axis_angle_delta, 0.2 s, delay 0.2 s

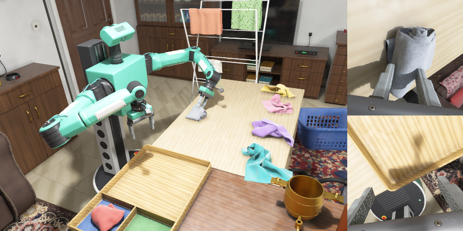R 435 -358 975, 1 0 -100, -35 -94 0, 100. L 494 197 830, -22 -57 -79, -28 -74 61, 34. Base. Camera 1081 -1212 1668, -42 75 -51, 89 45 -7

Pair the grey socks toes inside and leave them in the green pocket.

right position: 0.7 9.0 -0.5; rotation: 0.04 0.12 0.99 2.5
left position: 0.2 0.5 2.4; rotation: 0.94 -0.35 0.00 7.3; gripper: 4.1
base: 0.0 0.0 0.0
